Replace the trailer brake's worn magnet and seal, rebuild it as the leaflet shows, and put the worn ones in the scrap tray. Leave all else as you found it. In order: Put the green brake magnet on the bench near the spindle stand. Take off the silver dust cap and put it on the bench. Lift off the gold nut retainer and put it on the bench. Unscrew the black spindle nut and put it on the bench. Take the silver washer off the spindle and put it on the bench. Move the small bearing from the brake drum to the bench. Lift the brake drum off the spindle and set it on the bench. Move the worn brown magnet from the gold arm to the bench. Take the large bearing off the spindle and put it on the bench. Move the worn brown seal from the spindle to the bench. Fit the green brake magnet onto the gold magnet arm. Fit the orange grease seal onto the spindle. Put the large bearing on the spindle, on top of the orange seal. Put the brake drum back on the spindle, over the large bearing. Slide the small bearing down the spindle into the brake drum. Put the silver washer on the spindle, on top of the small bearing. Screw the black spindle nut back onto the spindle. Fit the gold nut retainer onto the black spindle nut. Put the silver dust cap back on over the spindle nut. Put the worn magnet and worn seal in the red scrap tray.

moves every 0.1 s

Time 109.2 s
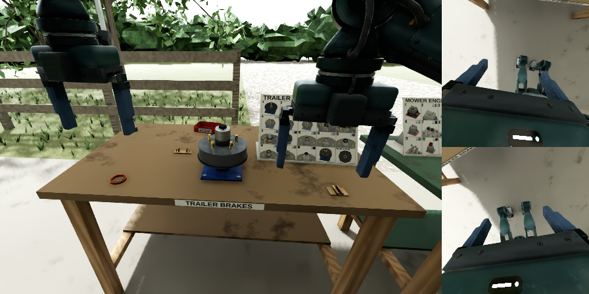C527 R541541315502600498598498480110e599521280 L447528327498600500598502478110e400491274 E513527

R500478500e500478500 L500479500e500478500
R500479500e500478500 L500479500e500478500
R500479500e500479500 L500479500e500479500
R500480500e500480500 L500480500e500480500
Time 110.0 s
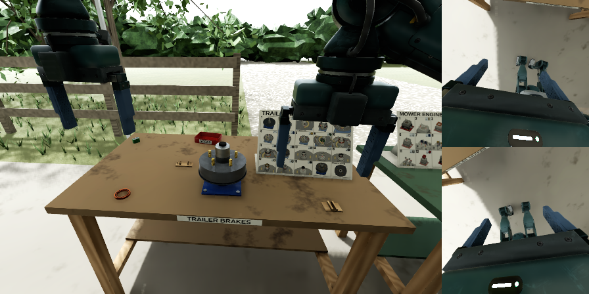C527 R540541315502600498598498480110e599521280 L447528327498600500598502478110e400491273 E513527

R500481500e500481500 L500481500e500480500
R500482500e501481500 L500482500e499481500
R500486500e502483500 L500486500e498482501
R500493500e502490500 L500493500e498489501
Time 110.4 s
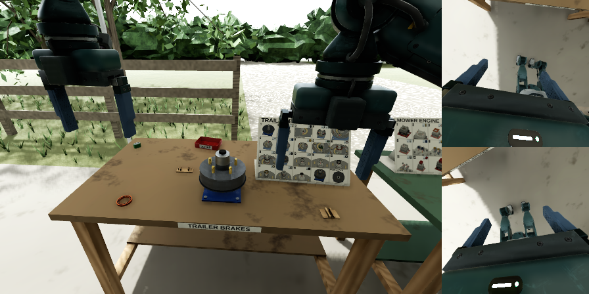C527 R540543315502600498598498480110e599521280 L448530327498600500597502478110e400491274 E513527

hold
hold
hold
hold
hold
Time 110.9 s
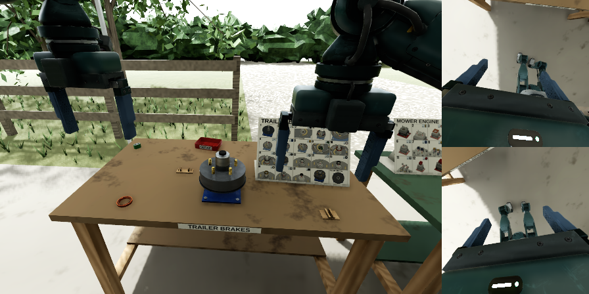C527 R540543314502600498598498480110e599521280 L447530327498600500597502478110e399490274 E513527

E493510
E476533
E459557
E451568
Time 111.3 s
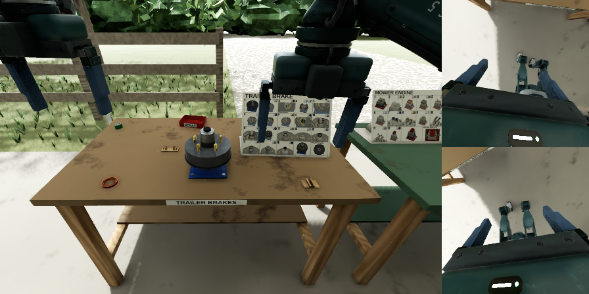C535 R531539319502600498600498490110e593517291 L437526322498600500599502488110e395487264 E506535

E460556
hold
hold
hold
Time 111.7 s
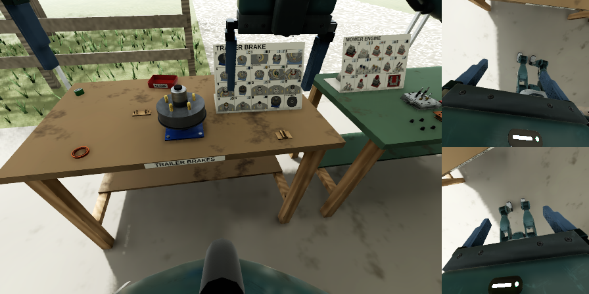C544 R520536324502600498600498501110e585514303 L427523316498600500600502499110e391483254 E500544

hold
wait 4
L498499500500499500500
L495498499501498499500
L492497498502497498500
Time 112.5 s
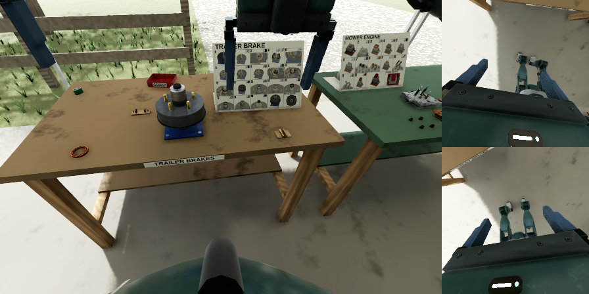C544 R520536324502600498600498502110e585514303 L426522316499600500600501501110e391484253 E500544

L490497497503496498500e494502488
L487496497504494497500e494502485
L485496496504493496500e491505484
L483496495504493496500e489508483
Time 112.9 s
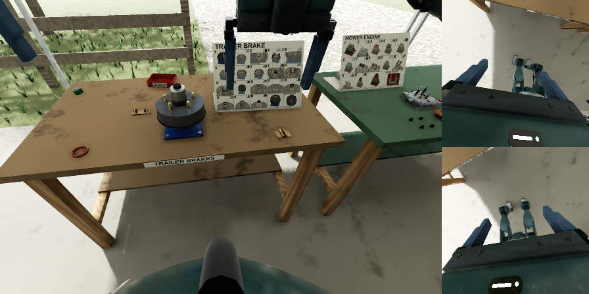C544 R520536324502600498600498502110e585514303 L421521314503600506600496509110e387485247 E500544

L481497495505492495500e488510481
L481498494505491494500e487512479
L480498494506491493500e487515479
L480499494506490491500e486518479
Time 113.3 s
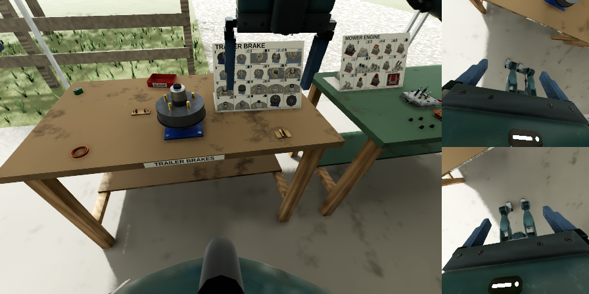C544 R520536324502600498600498502110e585514303 L412520312511598515597486521110e382491238 E500544

L481501494506491490500e485521480
L483504494506491490500e485524481
L486506496506492489500e486527483
L489506498506493488500e487529487
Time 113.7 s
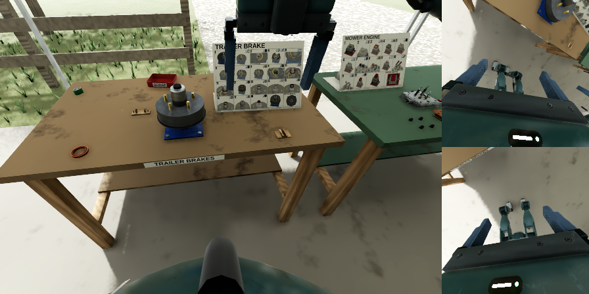C544 R520536324502600498600498502110e585514303 L405522309524594526589468532110e375501230 E500544

L493507500505494487500e487531491
L498509502505495487500e488533495
L503509504505497487500e489534499
L507509506504499487500e491533504
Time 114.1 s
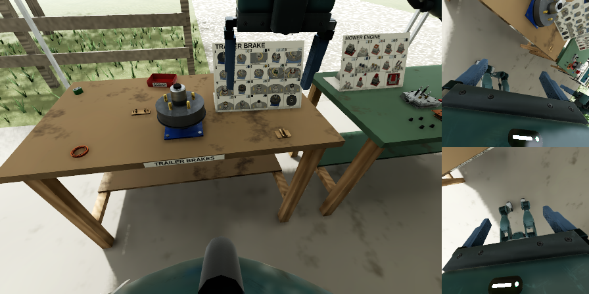C544 R520536324502600498600498502110e585514303 L404525310540585536579449534110e370516228 E500544

L511510509503501488500e492533511
L516512510502503490500e494530516
L520513510501505492500e495528519
L523516509500507495500e498525523
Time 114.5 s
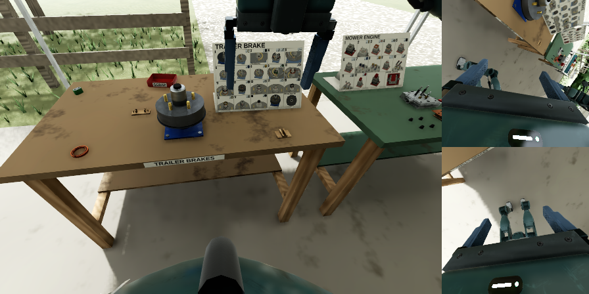C544 R520536324502600498600498502110e585513303 L410531314554576536571436530110e367529234 E500544

L525518509498510498500e500523527
Re501498499 L527521508497512501500e502517530
L529521507497513503500e503511531
Re500500499 L532520505497515507500e506507534
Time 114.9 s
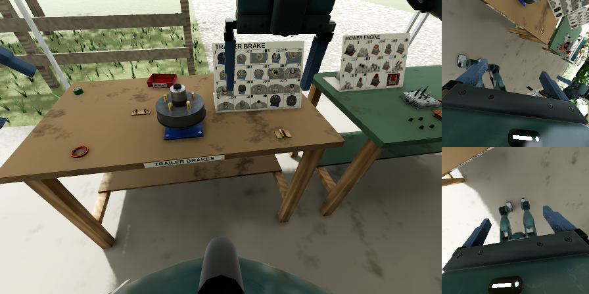C544 R520536324502600498600498502110e585513303 L419538317559576527574436522110e368537246 E500544

L531519504497515509500e507501534
Re499503501 L527516503498514510500e508496531
Re499503501 L524515501498514511500e509492529
L521512500498513512500e511490527
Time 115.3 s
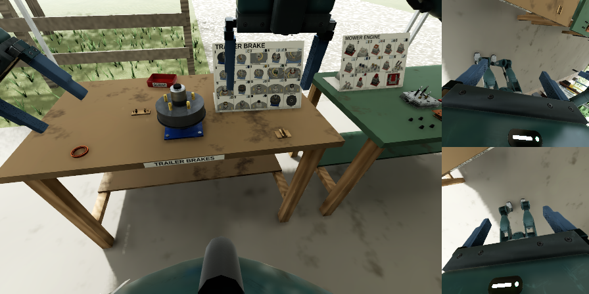C544 R520536324502600498600498502110e585514303 L433546319550586509586450504110e371536260 E500544

L519510500499512513500e511485525
L516509500500511514500e512483524
L512507500500510514500e511483520
L509506499500509514500e511481517
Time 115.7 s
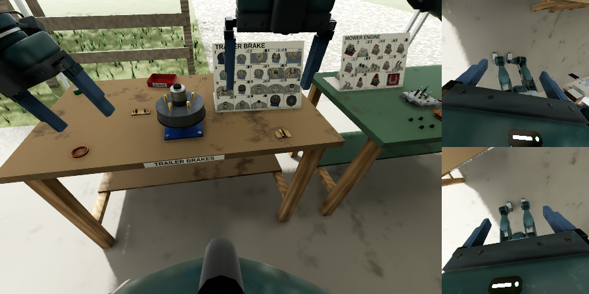C544 R520536324502600498600498502110e585514303 L440550319532595501594468489110e376529270 E500544

L506504499500508513500e511480514
L504502500501507513500e510482512
L501502500501505512500e509483509
L500501500501504511500
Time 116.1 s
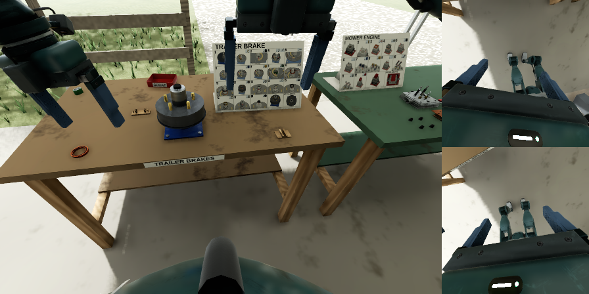C544 R520536324502600498600498502110e585514303 L442551319513599499597487479110e381521275 E500544

L499500500501503509500e508487506
L499500500500503508500e506486503
L499500500500502506500
L498500501501501504500
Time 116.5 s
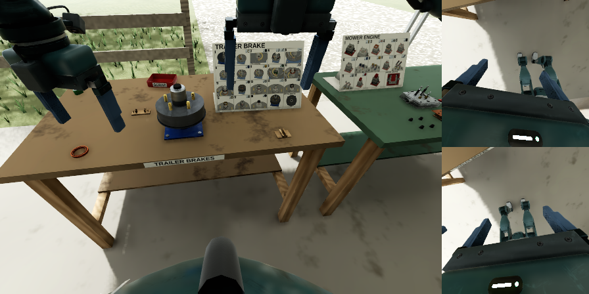C544 R520536324502600498600498502110e585514303 L441551319501600500597499475110e383516277 E500544

L499500500501501503500
Le502495500
L500500500
hold
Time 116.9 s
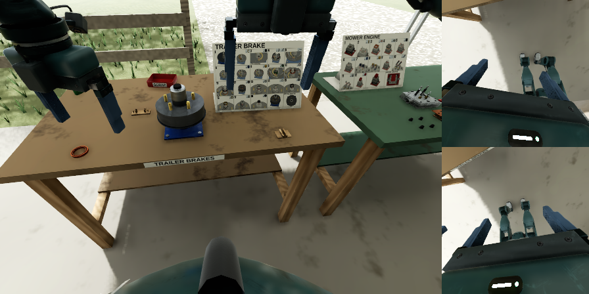C544 R520536324502600498600498502110e585514303 L441551319498600501596502474110e384515277 E500544

hold
hold
hold
R498500499499501501500
R495501498499501503500
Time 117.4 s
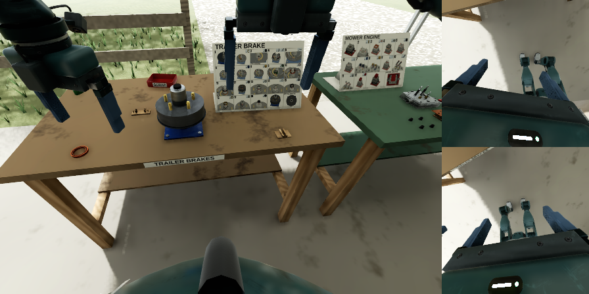C544 R520536324501600498600499501110e585514303 L441551319498600501597502474110e384515277 E500544

R491502496498502505500e502500499
R488502494497503507500e504499498
R485501492495504509500e504499498
R482501490494505511500e503500499
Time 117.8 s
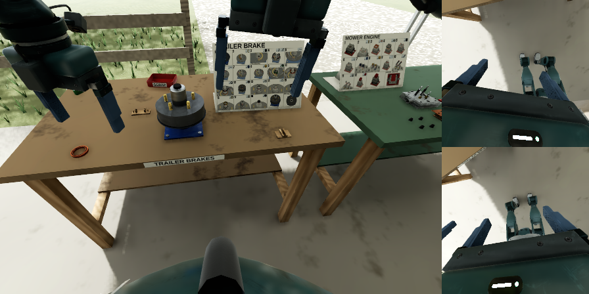C544 R515536321491599493600509497110e586513302 L441550319498600501597502474110e384515277 E500544

R480499488493507512500e506501498
R477497485491508513500e506501498
R474495483489509515500e506501498
R472492482486510516500e507501497
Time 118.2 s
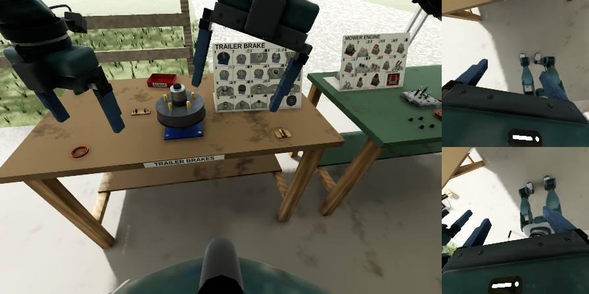C544 R505535315470594483595527483110e588514302 L441551319498600501597502474110e384515277 E500544

R471489482484512517500e507501497
R470484482481514518500e508501497
R470479482478516518500e509500496
R471474484475517518500e509502496
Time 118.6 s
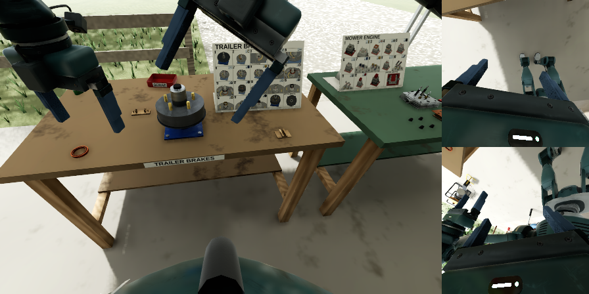C544 R492529307443576468579541455110e591514300 L441551319498600501597502474110e384515277 E500544

R472469487472519518500e510503496
R474465492469520518500e510502496
R477461498466521518500e511502495
R481459506463522517500e510502495
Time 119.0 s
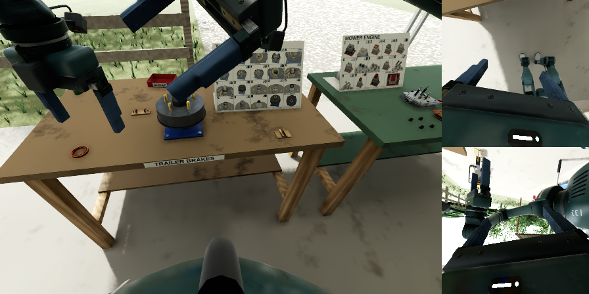C544 R481514304416541463550529418110e595514298 L441551319498600501597502474110e384515277 E500544

R485459515461522516500e510503495
R490461524458523516500e510503495
R496465533456523516500e511502494
R503470542454523516500e511502494
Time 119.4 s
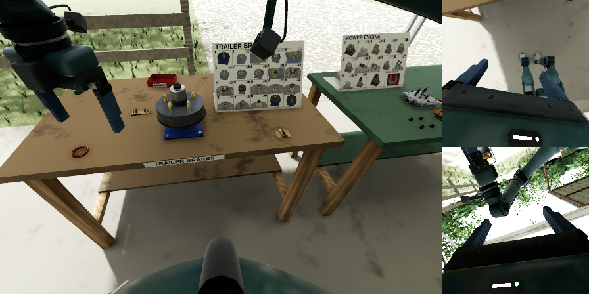C544 R476498313402500482517479404110e599514296 L441550319498600501597502474110e384515277 E500544

R509477549453524516500
R516486556452525515500
R524496560451525516500
R531505561451526517500
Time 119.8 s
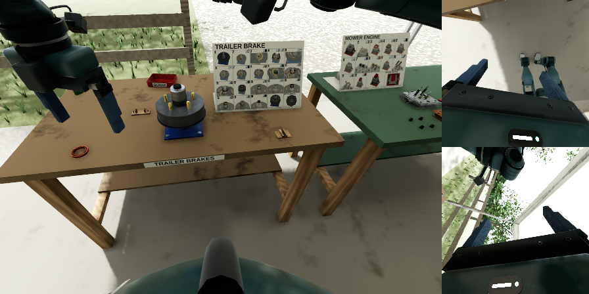C544 R483491336406480527500420440110e604515293 L441551319498600501597502474110e384515277 E500544

R538516560450526517500e510500492
R545524555451527517500e510499491
R550533549452528516500e510499491
R553541539453529516500e510498491
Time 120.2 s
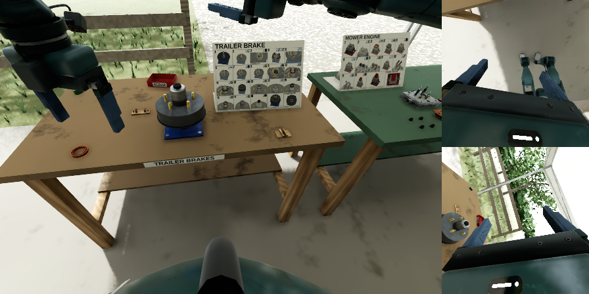C544 R498499357426492567510401499110e608515289 L441550319498600501597502474110e384515277 E500544

R555547528455529515500
R555550515457529514500
R553551503458529513500
R549550491460528511500e508497491
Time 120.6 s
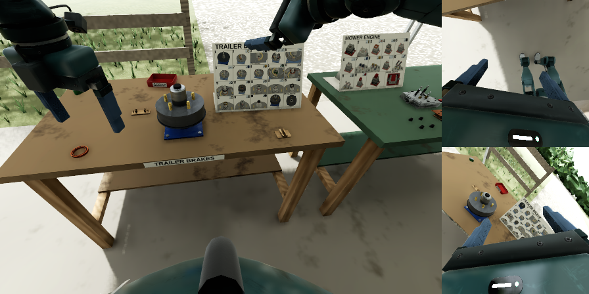C544 R525522367462538584548430553110e613516286 L441551319498600501597502474110e384515277 E500544

R545547481462527509500e507496491
R541543472464525507500e507497491
R536538466466523505500
R532532462469521503500
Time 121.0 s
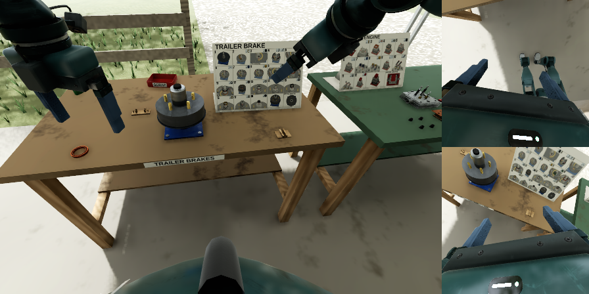C544 R543541356484576563576469557110e616515281 L441551319498600501597502474110e384515277 E500544

R528526461471519501500
R524520460474517500500
R521514462476515499500
R518510464479513499500
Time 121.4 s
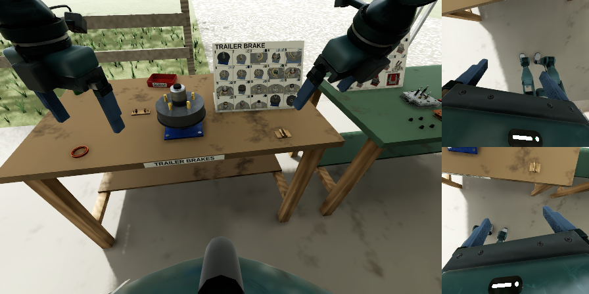C544 R554551339495595531590490543110e618515279 L441551319498600501597502474110e384515277 E500544

R515507467481511498500
R513504471484508498500
R510501477487506498500
R508500481489505498500
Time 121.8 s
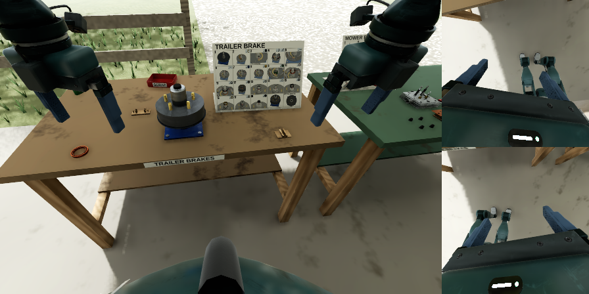C544 R560553326500600508595497532110e620516277 L441551319498600501597502474110e384515277 E500544

R506500485492504498500
R504500490495503499500
R502500495
R501500499499500500500
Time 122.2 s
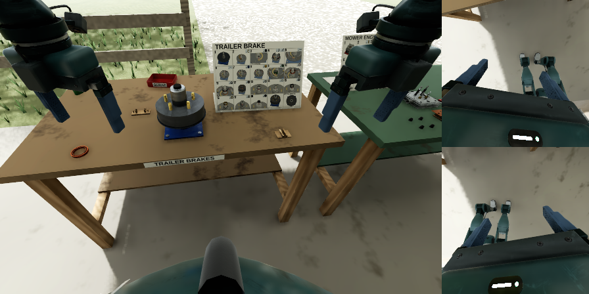C544 R562553321502600499596498527110e620516276 L441551319498600501597502474110e384515277 E500544

hold
hold
hold
B501500501
B503502505
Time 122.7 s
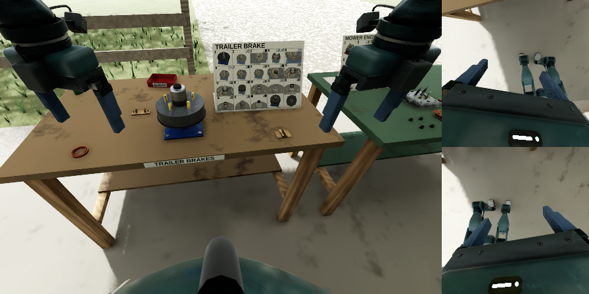C544 R562553322502600499596498528110e620516276 L441551319498600501597502474110e384515277 E500544

B508505512
B513509519
B517512526
B521515533
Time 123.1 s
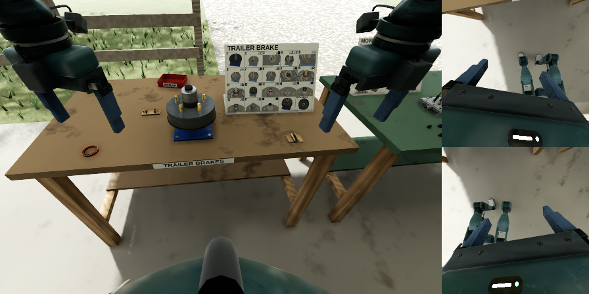C544 R562553322502600499596498528110e619516279 L441551319498600501597502474110e382515277 E500544

B525518540
B529521546
B533524552
B537527557
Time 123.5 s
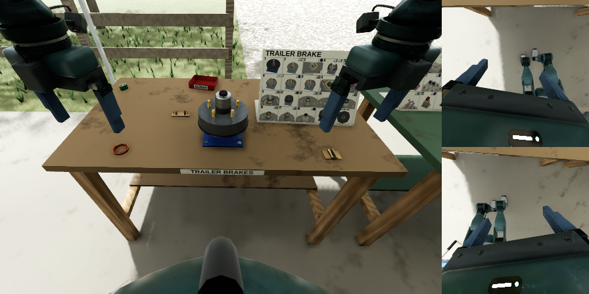C544 R562553322502600499596498528110e620516276 L441551319498600501597502474110e384515277 E500544

B540529562
B542532567
R499500500 B544534571
B546536574
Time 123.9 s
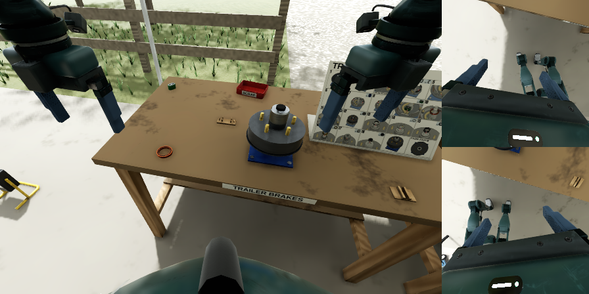C544 R562553322502600499596498528110e620516276 L441551319498600501597502474110e384515277 E500544

B548537578
B550538581
B551539582
B552540583
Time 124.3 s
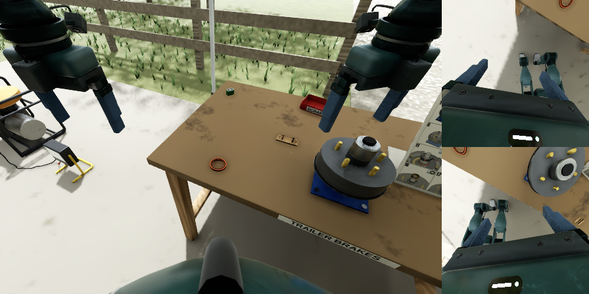C544 R561553321502600499596498528110e620516276 L441551319498600501597502474110e384515277 E500544

B552541584
B552541584
B552540584
B551539583
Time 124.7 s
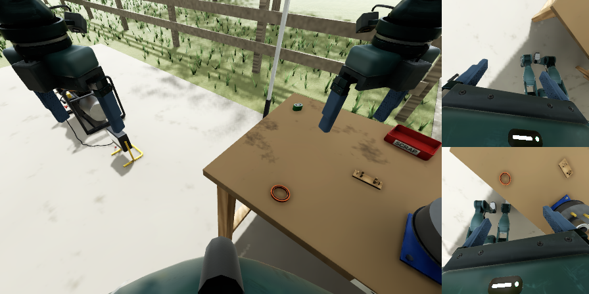C544 R562553321502600499596498528110e620516276 L441551319498600501597502474110e384515277 E500544

B550539581
B549538578
B547536575
B545534572
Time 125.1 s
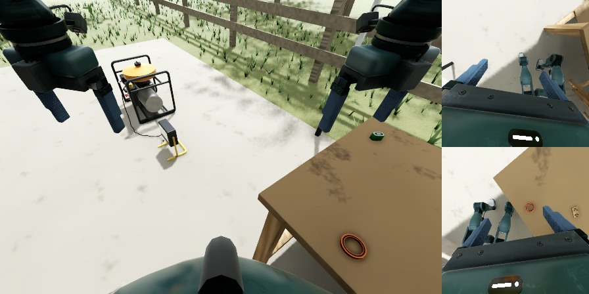C544 R562553321502600499596498528110e620516276 L441551319498600501597502474110e384515277 E500544

B543532568
B540530564
B537527559
B533525554
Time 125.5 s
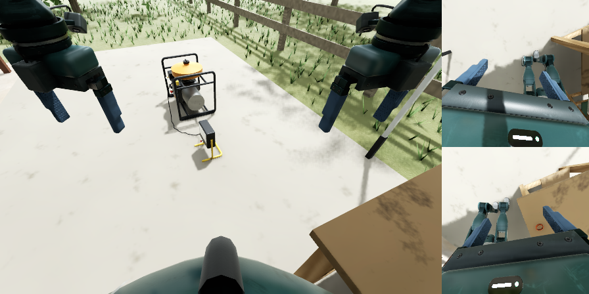C544 R562553321502600499596498528110e620516276 L441551319498600501597502474110e384515277 E500544

B530522548
B527519541
B523515535
B518512528
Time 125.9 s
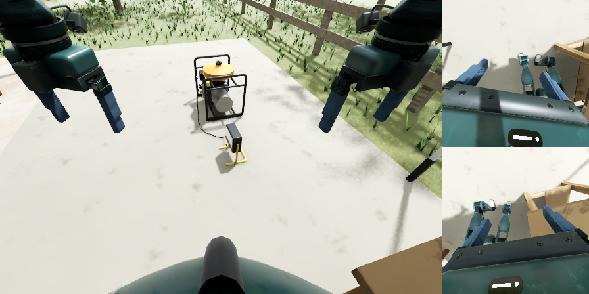C544 R562553321502600499596498528110e620516276 L441551319498600501597502474110e384515277 E500544

B513510521
B509507514
B505503508
B503501501
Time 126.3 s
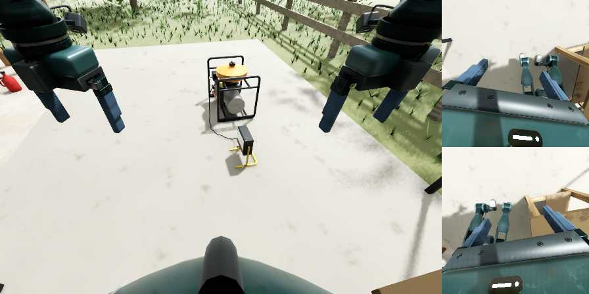C544 R562553321502600499596498528110e621516276 L441551319498600501597502474110e384515277 E500544

B505501494
B509503488
B515504482
B520506476
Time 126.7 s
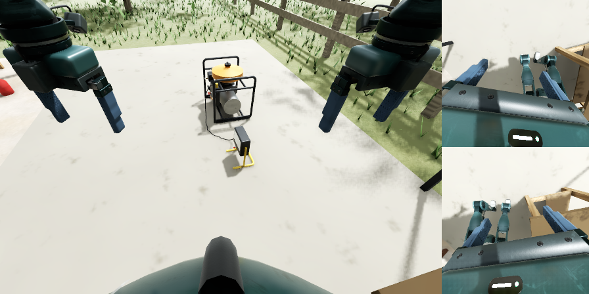C544 R562553322502600499596498528110e620516277 L441551319498600501597502474110e384515277 E500544

B525507470
B529508464
B534509459
B538510454
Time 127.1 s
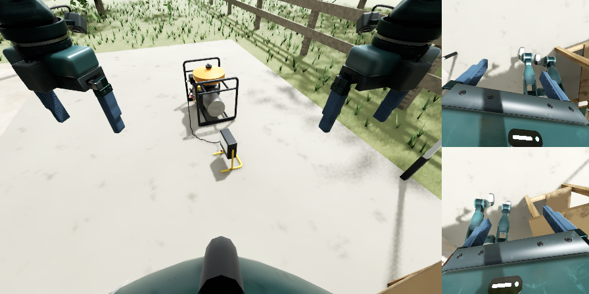C544 R562553322502600499596498528110e620516277 L441551319498600501597502474110e384515277 E500544

B542511449
B546512444
B549513440
B553513436
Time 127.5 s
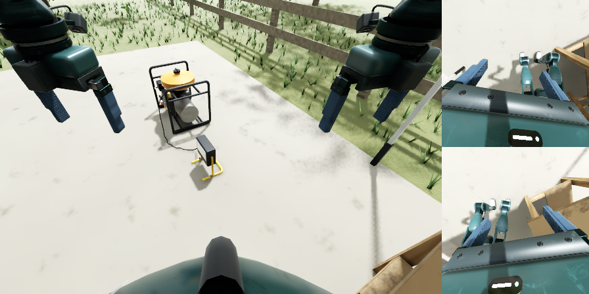C544 R562553322502600499596498528110e620516276 L441551319498600501597502474110e384515277 E500544

B556514432
B559514428
B562515425
B564515422
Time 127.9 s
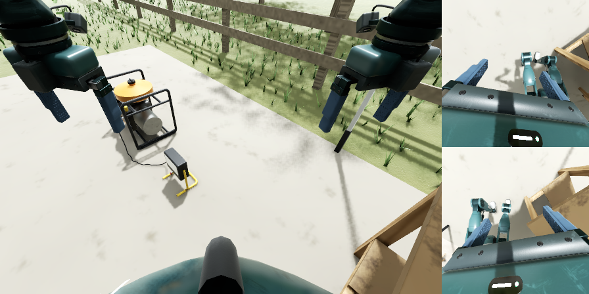C544 R562553322502600499596498528110e620516276 L441551319498600501597502474110e384515277 E500544

B566515420
B568515418
B569516416
B570516415
